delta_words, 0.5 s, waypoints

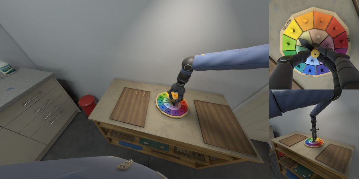R 347 636 517, 0 100 0, 60 0 -80, 20, tips 0 -21 176, 15 21 178, -15 21 177. Base. Camera 714, 0 70 71, 100 0 0

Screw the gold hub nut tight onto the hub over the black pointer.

R right 0 cw 33 close 15t500505498i500496498m500496499
